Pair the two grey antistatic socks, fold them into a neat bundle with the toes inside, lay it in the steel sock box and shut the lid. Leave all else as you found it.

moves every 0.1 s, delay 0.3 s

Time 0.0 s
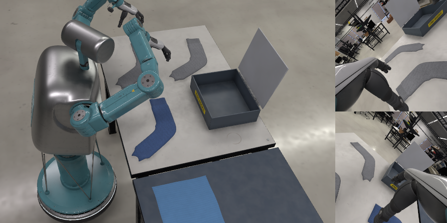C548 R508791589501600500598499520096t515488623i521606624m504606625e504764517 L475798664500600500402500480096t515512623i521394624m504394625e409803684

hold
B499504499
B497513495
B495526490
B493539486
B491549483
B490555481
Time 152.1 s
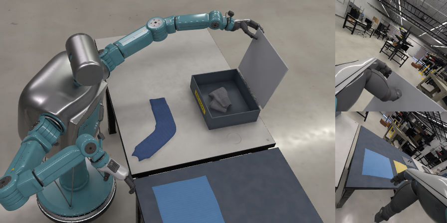C548 R478809430501600499592499460093t515493624i522601625m504601625e395777401 L631770616575527439438493421042t515481624i521425625m505424625e510775625

L498500499i500504500m500505500
L496500499502501499500t500496500i500505500m500503500
L494499498504503497500i500501500m499500500
L492498497505504497500t500498499i500504499m500501499
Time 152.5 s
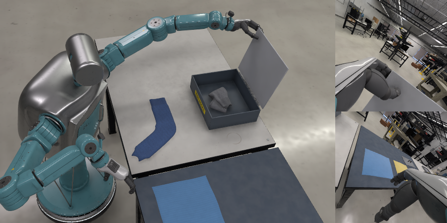C548 R478810430501600499592499460093t515493624i522601625m504601625e395777401 L631769616575527439438493421030t515477624i521431625m505434625e510775625

L491498497505505497500t500492498i500506498m500503499
L489497497506505497500t501488497i499509498m500504499
L488497497506505497500m500504499
L488498497507505497500m500503499
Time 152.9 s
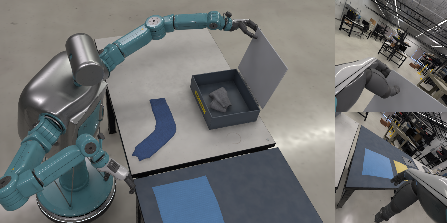C548 R478810430501600499592499460093t515493624i522601625m504601625e395777401 L629769615574528438436499423019t515470624i521436625m504437625e507775628

L488498496507506496500t500501500i500501500m500501500
L487498496508506496500t499503501m500500501
L487498496509505497500t499504501i501499500
L486499496509505497500
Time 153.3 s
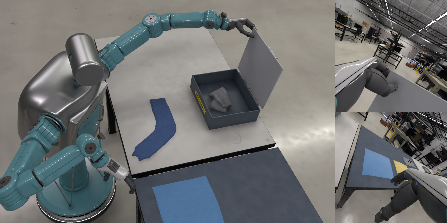C548 R478809430501600499592499460093t515493624i522601625m504601625e395777401 L624768613570530436431508428005t516462622i520442624m504442624e504776634

L485500495509506497500t499504501i500496501m500496500
L484500496509506497500i500496501m500497500
L484500496509506497500t500503501i500496501m500497500
L483501496508506497500i500498501
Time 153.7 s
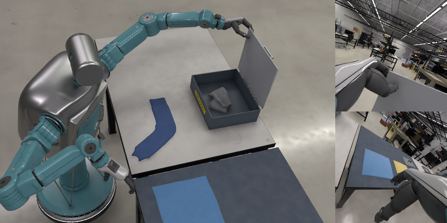C548 R478810430501600499592499460093t515493624i522601625m504601625e395777401 L619768612567535434426520436009t515465623i521441624m504441625e500778638

L483502497507507497500i500500501
L483503497507507498500i500501500
L483503496508507498500m500501500
L482504495508507498500i500501499
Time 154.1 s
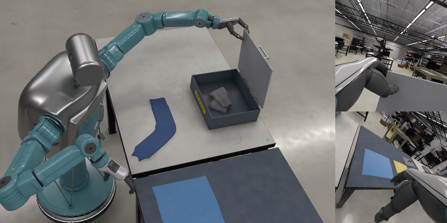C548 R478810430501600499592499460093t515493624i522601625m504601625e395777401 L612768610563541434422532446017t515468624i521436626m504437625e495781643

L482505495508507498500
L482505495509506498500
L483506495509506498500
L483506495508506498500
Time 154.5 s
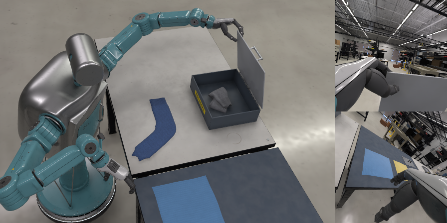C548 R478810430501600499592499460093t515493624i522601625m504601625e395777401 L604770608558546433419540457016t515469624i521437626m504438625e491785647

L483508495508506499500
L483508495507506498500
L485508496505506498500
L491505497503504499500
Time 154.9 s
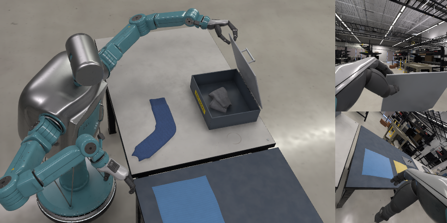C548 R478810430501600499592499460093t515493624i522601625m504601625e395777401 L597772606554553434417547470016t515469624i521438625m504438625e487789650

Lt500499500
hold
L500500500
hold
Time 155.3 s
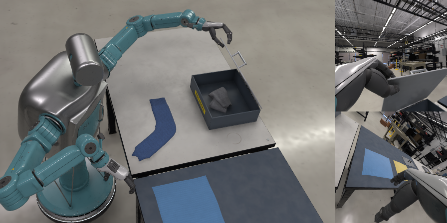C548 R478809430501600499592499460093t515493624i522601625m504601625e395777401 L591775605550557435416551480017t515469624i521438625m504438625e484792652

L496502500501501499500t500498500
L489507498503503499500
L485510497505505498500
L484512496506506498500
L485513496507506498500
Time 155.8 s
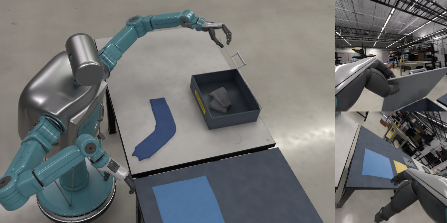C548 R478810430501600499592499460093t515493624i522601625m504601625e395777401 L590776604550557435416552482016t515469625i521438625m504438625e484793652

L486513496507505498500
L487513496506505498500e490507505
L487514497506505498500t500499499e490506504
L487516497506504497500
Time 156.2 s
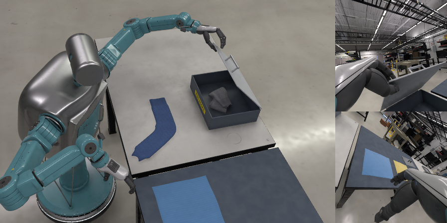C548 R478810430501600499592499460093t515493624i522601625m504601625e395777401 L584781603547561436417555492016t515469625i521438625m504438625e480797654

L487515496505504496500
L488515496505504497500
L490514497505504497500
L490514498505503497500
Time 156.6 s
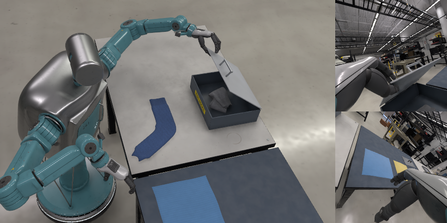C548 R478809430501600499592499460093t515493624i522601625m504601625e395777401 L577788601545566440419559503016t515469624i521438625m504438625e476801655

L490515498505503497500
L490516498506503497500
L491515498506503497500
L491515498505502496500
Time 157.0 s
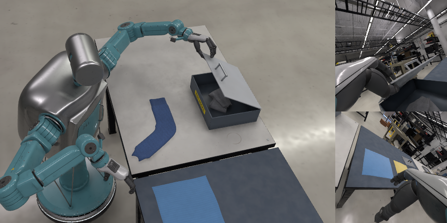C548 R478810430501600499592499460093t515493624i522601625m504601625e395777401 L573794600546568442422562511016t515468624i521438625m504438625e472805656

L492515498504502496500
L493515498503502495500t500499500
L494514497503502495500
L495514498503502495500e491505501
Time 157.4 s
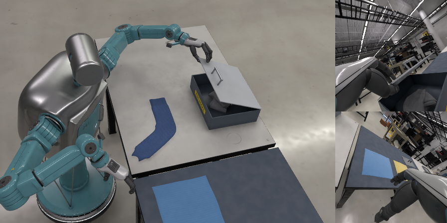C548 R478809430501600499592499460093t515493624i522601625m504601625e395777401 L569801599548569446426565519016t515468624i521438625m504438625e468809657

L495514498503501495500
L495514498503501495500t500499500
L496513499502501495500
L497512499502501496500
